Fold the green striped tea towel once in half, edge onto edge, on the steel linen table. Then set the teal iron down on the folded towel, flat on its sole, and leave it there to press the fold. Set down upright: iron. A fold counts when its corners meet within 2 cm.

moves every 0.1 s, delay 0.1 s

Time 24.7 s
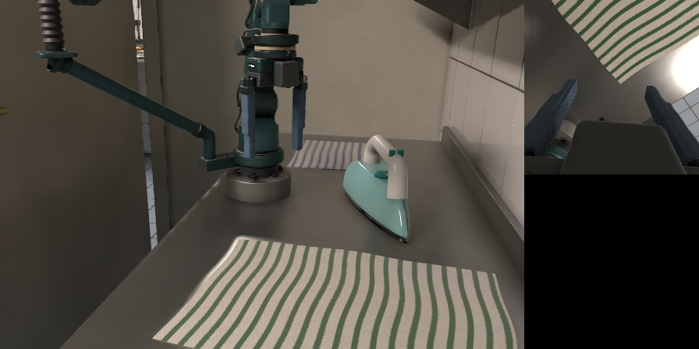C518 R505552433500600500416500446080

hold
R505506496500503500500
R512514490500508500500
R520525483500514500500
R526532477500519500500
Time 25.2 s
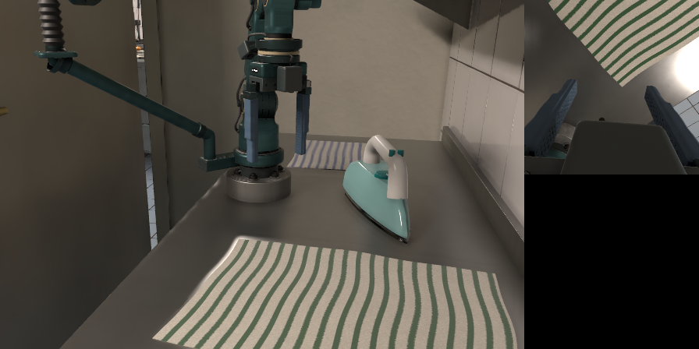C518 R507554432500600500414500450080

R530537474500521500500
R532539472500522500500
R533540471500523500500
R534540471499523499500
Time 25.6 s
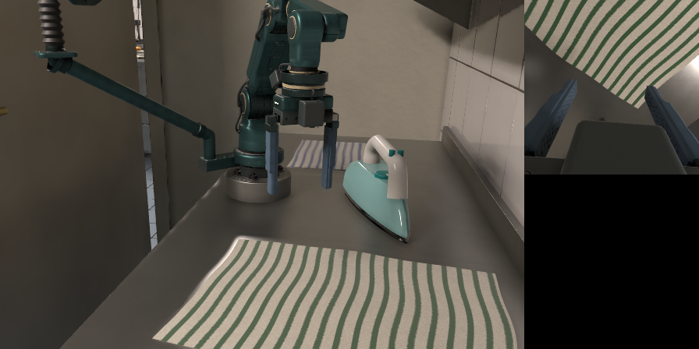C518 R516566423499600501404500471080

R533542472499523499500
R533544472499523499500
R527546476499519500500
R519547483500514500500
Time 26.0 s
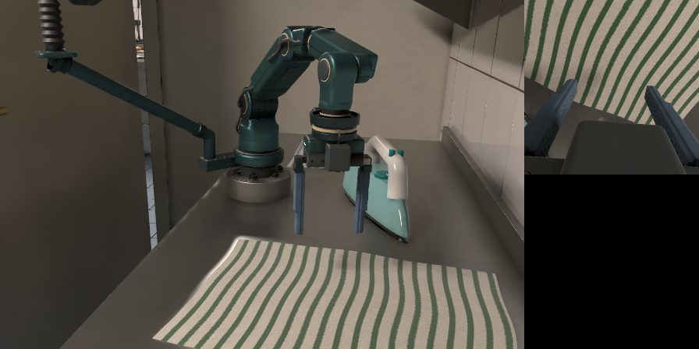C518 R527580414500600500400500497080

R511542490
R506534495
R502522498499501499500
R501512499
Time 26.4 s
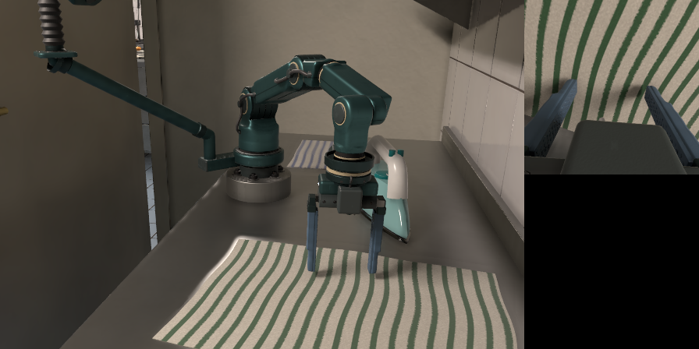C518 R530593411500600501400500506080

hold
hold
hold
R492501499500498500500
R482501498500496500500
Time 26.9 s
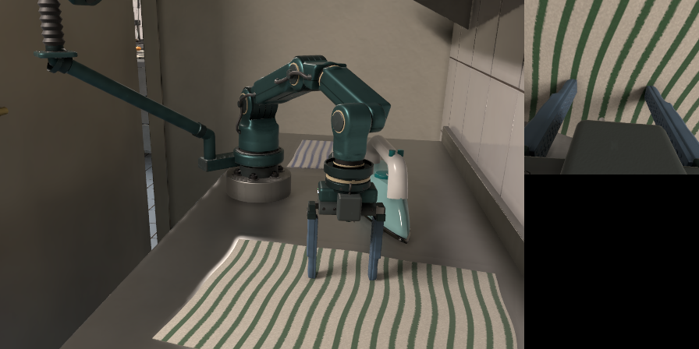C518 R531595411500600500400500506080

R469501497500492500500
R460501496500489500500
R455501497500487500500
R454501499500485500500
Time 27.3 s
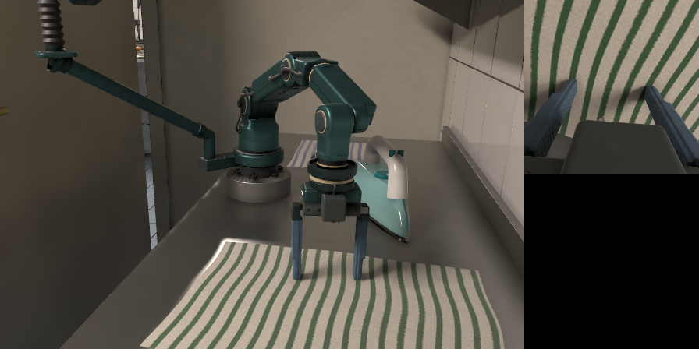C518 R523595410500600500400500499080

R458501503501484500500
R463501507501483500500
R469501510500483501500
R474501513500483501500
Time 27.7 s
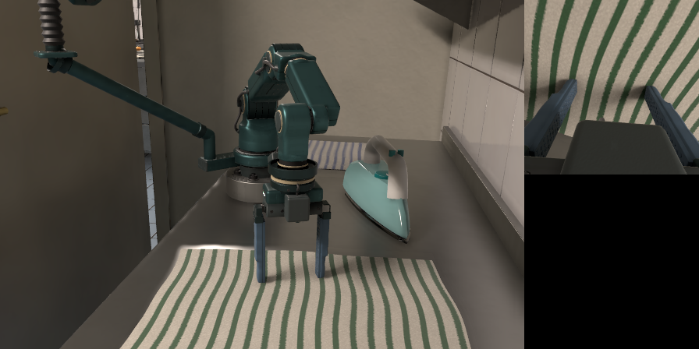C518 R509595410500600500402500483080

R480501516500483500500
R484501519501483500500
R488501518501485500500
R491501516501487500500
